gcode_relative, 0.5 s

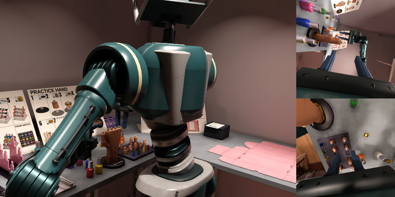R 430 -257 133, 0 1 -100, 100 2 0, 32. L 291 43 183, 38 -93 0, 0 0 100, 56. Base. Camera -479 772 527, 58 -79 -18, -79 -60 7

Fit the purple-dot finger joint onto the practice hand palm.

T1 G91 G1 X1.8 Y-8.6 Z-51.6
